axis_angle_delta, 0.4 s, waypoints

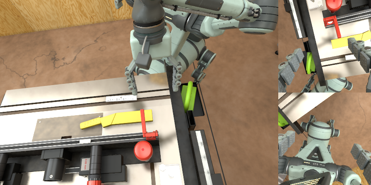R 407 -5 380, 0 0 -100, 0 -100 0, 116. L 544 316 312, 19 19 -96, 70 -71 0, 97. Camera 728 490 723, -31 -42 -86, -66 74 -12

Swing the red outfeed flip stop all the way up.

right position: 0.0 0.0 0.0
left position: -4.6 0.5 1.5; rotation: 0.43 0.89 0.13 0.4; gripper: 11.6
